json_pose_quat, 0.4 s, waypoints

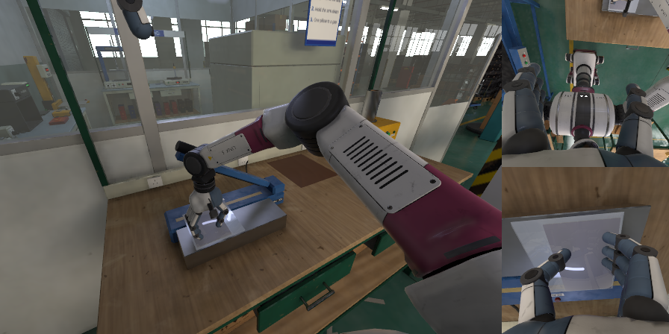R 628 -164 81, 0 2 -100, 0 100 2, 48, tips 0 -32 145, 23 34 147, 0 34 147, -23 34 147. L 388 10 586, 0 0 -100, 0 -100 0, 126, tips 0 76 145, 23 -74 147, 0 -74 147, -23 -74 147. Camera 138 -44 556, 77 -43 -47, -48 -87 0
{"right": {"position": [0.628, -0.164, 0.081], "rotation": [0.002, 0.000, 1.000, 0.009], "gripper": 0.048, "thumb": [0.000, -0.032, 0.145], "index": [0.023, 0.034, 0.147], "middle": [0.000, 0.034, 0.147], "ring": [-0.023, 0.034, 0.147]}, "left": {"position": [0.388, 0.010, 0.586], "rotation": [0.000, 1.000, 0.000, 0.001], "gripper": 0.126, "thumb": [0.000, 0.076, 0.145], "index": [0.023, -0.074, 0.147], "middle": [0.000, -0.074, 0.147], "ring": [-0.023, -0.074, 0.147]}}

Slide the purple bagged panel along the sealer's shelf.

{"right": {"position": [0.630, -0.185, 0.076], "rotation": [0.000, 0.000, 1.000, 0.010], "gripper": 0.057, "thumb": [0.000, -0.040, 0.146], "index": [0.023, 0.033, 0.146], "middle": [0.000, 0.033, 0.146]}, "left": {"position": [0.389, 0.009, 0.585], "rotation": [0.000, 1.000, 0.000, 0.000]}}
